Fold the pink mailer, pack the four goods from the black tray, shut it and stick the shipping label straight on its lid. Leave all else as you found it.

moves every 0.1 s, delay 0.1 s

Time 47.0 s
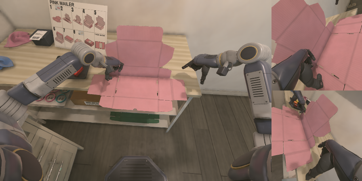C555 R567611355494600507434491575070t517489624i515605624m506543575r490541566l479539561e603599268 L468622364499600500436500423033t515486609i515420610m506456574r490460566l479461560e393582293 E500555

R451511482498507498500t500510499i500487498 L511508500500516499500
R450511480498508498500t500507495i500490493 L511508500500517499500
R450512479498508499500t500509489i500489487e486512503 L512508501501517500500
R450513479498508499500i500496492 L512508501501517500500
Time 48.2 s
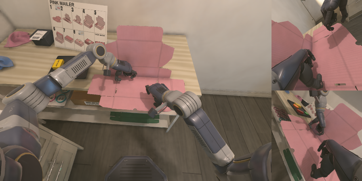C555 R515629330490598520455478587029t515516612i516576611m506543573r490540565l478539558e579622247 L482634366500600501402501478033t515486609i515420610m506456574r490460566l479461560e407585303 E500555

R484520484508499504500t500494498i499507500m500500503r500500502l500500502e530483491 L503516500500503500500
R485528485507499504500t500492498r500500502l500500502e525484494 L503517499
R489531491505499503500e517489499 L501517499
R493528500r500500502l500500502e508495507 L500515499
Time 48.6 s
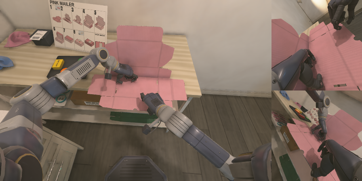C555 R508638325485594532457465583029t515516610i516577611m506543573r490540564l478539558e590616242 L484641366500600500401500483033t515486609i515420610m506456574r490460566l479461560e410588303 E500555

R496519510500500501500e501500512 L500511499
R498504518 L500508499
R499488520498500499500
R500473516496500497500
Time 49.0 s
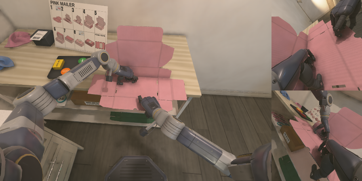C555 R506646329483593534457462582033t516513609i515580611m506543574r490540566l478539560e591615247 L484644367501600501402501483033t515486608i515420609m506456574r490460566l479461560e411589304 E500555

R500465515494500497500
R501466519493500496500 Lt500501502i500500502
R501471526494500497500
R501479532496500498500t499503499e490495539
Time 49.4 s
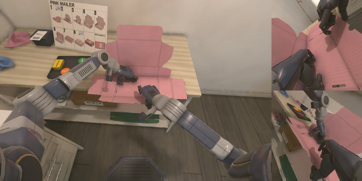C555 R506634336487596525455472585035t516511610i515580611m506543574r490540566l478539560e586617259 L484644367501600501402501482033t516486608i515420609m506456574r490460566l479461560e411589304 E500555

R501488536e496490536 Lt499501502
R502498538t498504499
R503506536
R503512530t498504499 Lt499501502i500499502
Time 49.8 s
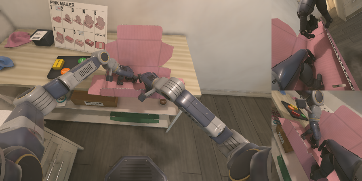C555 R506629351489597521455476586035t516512610i515580611m506543574r490540566l478539560e583613274 L484644367501600501402501482033t516487609i515420610m506456574r490460566l479461560e411589304 E500555

R503512520t498504498 Lt499501502
R502507510
hold
hold
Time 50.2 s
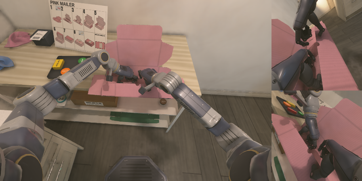C555 R507632359489597521455476586033t516514609i515580611m506543574r490540566l478539560e583612278 L484644367501600501402501482033t515486609i515420610m506456574r490460566l479461560e411589304 E500555

hold
Rt498501500
hold
hold
Lt499502502
Rt497501501
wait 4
Rt497501501
hold
Lt500503502
hold
hold
Li500498501
hold
hold
Lt500503501
Rt498501500
hold
hold
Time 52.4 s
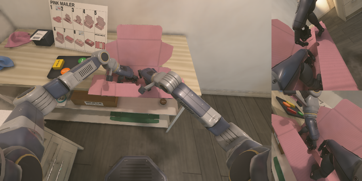C555 R507632359489597522455475586033t516513609i515580611m506543574r490540566l478539560e583612279 L484644367501600501402501482033t515486609i515420610m506456574r490460566l479461560e411589304 E500555

Lt501503502
Rt498501500
Rt499501500
hold
Lt502503502
hold
hold
Lt502504502
hold
hold
Lt503504502
hold
Li500497502
Rt499501501
hold
hold
hold
Lt503504502
hold
hold
Li499496501
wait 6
Rt499501500
Li499496502
hold
hold
hold
hold
hold
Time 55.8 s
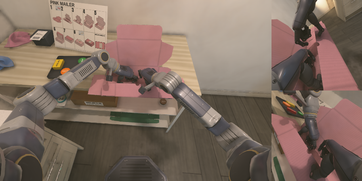C555 R507632359489597522455475586033t517513609i515580611m506543574r490540566l478539560e583612279 L484644367501600501401501483033t516487609i515420610m506456574r490460566l479461560e411589304 E500555

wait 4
R500495487t497498505i500504505 L498504498t502507506i499491507
R498487474t497492514i500513515e502505489 L498500498t502511512i499480515
R497484467t496482514i500520513e502506487 L498498498t501515513i500484515
R499484468t502477507i501517507e501505488 L498500497t499508509i502489510
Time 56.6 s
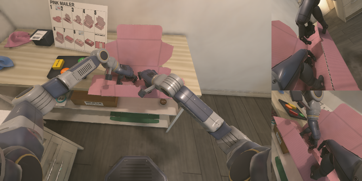C555 R506628352489597522455475586043t515508619i515590622m506543574r490540566l478539560e583613276 L484641367502600501401502483042t518494618i515419622m506456574r490460566l479461560e411588304 E500555

R505480483499499500500t505483502e505497500 L501504498t499502504i502489501
R514476500498498499500t502491500i500506499e512486513 L502499499t497500502i502497500
R529481508496497498500t499497500 L501495499t498497501i500495499
R542490508495495497500 L500492498500498501500t499493501i499500500m500500499r500500499l500500499
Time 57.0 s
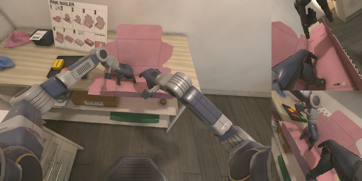C555 R510619346489597520453477585071t517488623i515605624m506543574r490540566l478539560e586611275 L483640366501600500401501483054t515500624i516406627m506456574r490460566l479461560e410587303 E500555

R549496506495494497500 L499493497500492500500t501485500i499510501m500500497r500500497l500500497
R550498505495494497500 L499496496500486500500t501475499i500523502l501500497
R550499505496495497500e523485487 L499499496500483500500t500506499i499496498m500500501r500500501l500500501
R550500506496496497500e521485488 L499501498500483500500i499491497
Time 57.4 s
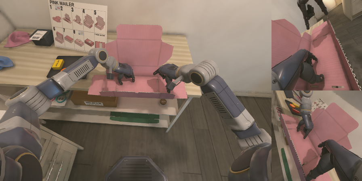C555 R531618349492599512445485582072t516487623i515606624m506543574r490540566l478539560e596605271 L483638366500600500405500469029t516482625i516419628m506456571r490460564l479461557e407587302 E500555

R550500505496497498500e517488488 L499502497500483500500
R550500504497497498500e514489489 L499502497500483500500t500504500i500497499
R550502503497497497500 L500503497500483500500t500503500
R546502503497498498500 L500506497500485500500
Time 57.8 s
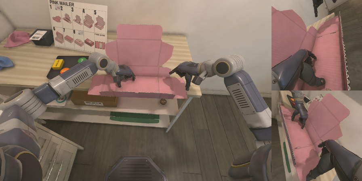C555 R553618351495600507440491580072t516487623i515606624m506543574r490540566l478539560e604600265 L483639365500600500416500445052t515498624i515406625m506456574r490460566l478461560e404588299 E500555

R528501501498499499500 L500510497500491500500t500502500e499503497
R509500500 L499512498
L498512498
hold
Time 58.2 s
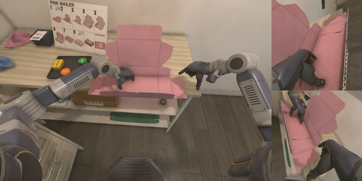C555 R564618353496600505439494579072t515487623i515606624m506543574r490540566l478539560e606597264 L483640365501600501423501436053t514500624i515408626m506456574r490460566l478461560e403589298 E500555

Li500499499
Lt502499500
L498512498500500501500i500498499
hold
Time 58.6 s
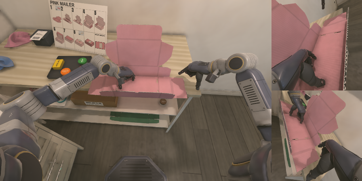C555 R564619353497600505439494579072t515487623i515606624m506543574r490540566l478539560e606597264 L483640365501600501423501436054t514501624i515408625m506456574r490460566l478461560e403589299 E500555

L497511498t502498501i500498500
R498500501
hold
Lt502498501
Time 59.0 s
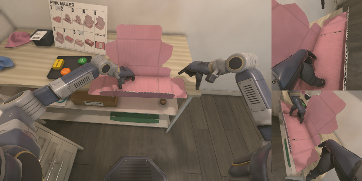C555 R563619353497600505439494579072t515487623i515606624m506543574r490540566l478539560e606597264 L483640365500600501423501436054t514500624i515407625m506456574r490460566l478461560e403589299 E500555

hold
Li500498500
R500507510499501499500 Lt503498500
R501520527498503498500
R500529539497504498500e492495529 Lt503498500i500498501
R499530542498504498500e490494531
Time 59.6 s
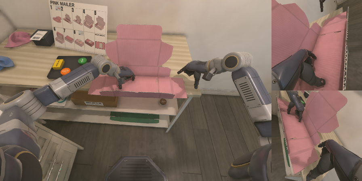C555 R564624361498600502441497581072t515487623i515606624m506543574r490540566l478539560e604596272 L483640366500600501423501436053t515500624i516407625m506456574r490460566l478461560e403589299 E500555

R492525537499503498500e487495530 Li499498500
R480517529500502499500e485497527
R474509512e489502514
R475502488e497508495 Li498497500
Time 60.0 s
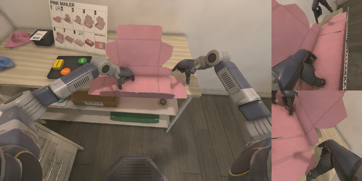C555 R560634374500600500444500583072t515487623i515606624m506543574r490540566l478539560e600595282 L483641365501600501423501436053t515500624i516407626m506456574r490460566l478461560e403589298 E500555

R478499470e502513482
R480499463e503514477 Lt502497501i498497499
R476502466 Li499497499
R469504472
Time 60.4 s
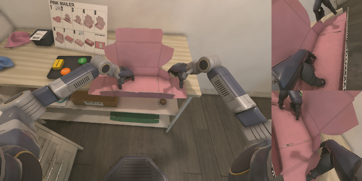C555 R550634364500600501445499583072t515488623i514606624m506543574r490540566l478539560e600599276 L483640365500600501423501436054t515500624i514405626m506456574r490460566l478461560e403589299 E500555

R462506483i501500500
R459509495 Li501499499
R460510507i502500500 Li501500499
R465509517e485495528 Lt503497500
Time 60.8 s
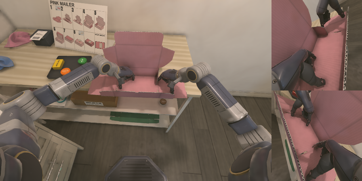C555 R535636356500600501445499583071t515488623i514604624m506543574r490540566l478539560e595604275 L483640365500600501423500436054t515500625i514405625m506456574r490460566l478461560e403589299 E500555

R475505519i501504499 L498511498500500499500i501501500
R488502512i501506498
R497501505 Li500502501
R500500501i500505498 L499511497t502496501
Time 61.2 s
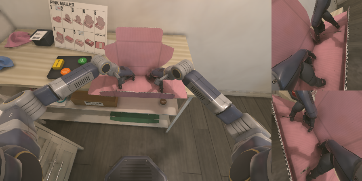C555 R524639362500600500445500583071t515488623i516603625m506543574r490540566l478539560e590602284 L483641365500600500423500436055t516501624i515405624m506456574r490460566l478461560e404589299 E500555

Li500503501
Ri499505498 Lt502496501i500503501
R505500495 Lt502495501i500503501
R514500486 Li500504501
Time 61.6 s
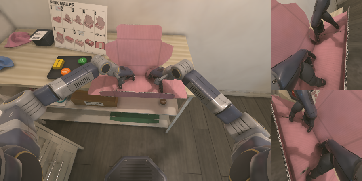C555 R524639363500600501445499583071t515488623i516605624m506543574r490540566l478539560e590603284 L483640365500600500423500436055t515501624i515405625m506456574r490460566l478461560e403589299 E500555

R525499481i499502499
R534497483 Lt501495501
R539494492i500499500
R539490504i500498501e516489492 Li500505501
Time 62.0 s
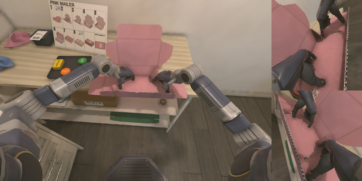C555 R535638356500600501445499583073t515487623i515608623m506543574r490540566l478539560e595605274 L483640365500600501423501436055t515501624i515405625m506456574r490460566l478461560e403589299 E500555

R530490509 Lt502494501
R514494506
Li501505500
hold
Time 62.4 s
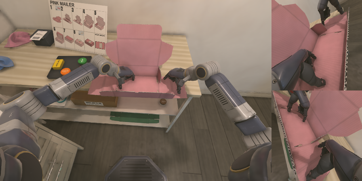C555 R547635358500600501444499583072t515487623i515606624m506543574r490540566l478539560e599602272 L483640365500600501423501436055t515501624i514406626m506456574r490460566l478461560e403589299 E500555

hold
R497495489502493501500 Lt502493501
R494490477504486503500
R491490469504484504500 Lt502492501i501506501
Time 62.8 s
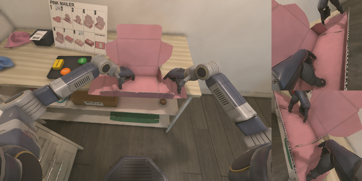C555 R546634356499600502441498581072t515488623i515606624m506543574r490540566l478539560e600602270 L483640365500600500423500436055t515501624i515406625m506456574r490460566l478461560e403589299 E500555

R487492466504485504500
R480494469504489504500
R474495479503494504500e495508488 Lt502492500
R475497501502498503500 Lt501491500
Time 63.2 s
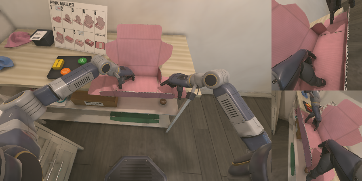C555 R540630343492599508426489566072t515487623i515606624m506543574r490540566l478539560e599607259 L483640366500600501424500436055t515501624i515406625m506456574r490460566l478461560e403589299 E500555

R480499523501501502500
R486502537501504502500 Li500508501
R489504541501505501500
R483506538500506499500
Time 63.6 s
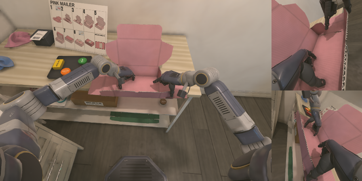C555 R532630350489599510427485566073t515487623i515606624m506543574r490540566l478539560e597606268 L483641366500600501424501436055t515501624i515405625m506456574r490460566l478461560e403589299 E500555

R474508533499506498500t499502501 Li501508501
R466511523497507497500e483492535 Lt502491501
R462514512495508496500t499503501e480494531 Li501509501
R463515499494511495500e478498524
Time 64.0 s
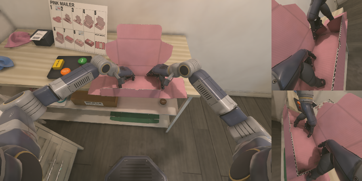C555 R522633364492599508433489573073t514487623i515606624m506543574r490540566l478539560e591603283 L483641366500600501423501436055t515501624i515406625m506456574r490460566l478461560e403589299 E500555

R468513490494513494500 Lt501490502
R479508488496510496500t501501500
R489504490499507499500 Lt501489502
Rt502500500 Li501508501
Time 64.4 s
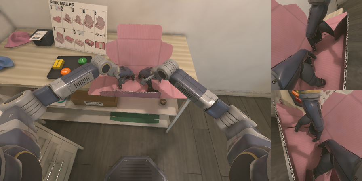C555 R509639362500600500445500583070t513489623i515606624m506543574r490540566l478539560e583603291 L483640365500600501423501436054t515500624i515407625m506456574r490460566l478461560e404589299 E500555

R499500498t502499500
hold
R500500501t502498500 Lt501490500
R505498505503498502500 Lt501489500
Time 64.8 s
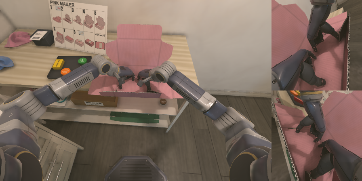C555 R508639360500600501447499585070t514489623i515606624m506543574r490540566l478539560e582604291 L483640365500600501424501436053t515500625i515407625m506456574r490460566l478461560e403589299 E500555

R511495509506495504500t502498499 Li501507501
R520492510508492506500
R527489508510489507500
R531486500510487508500
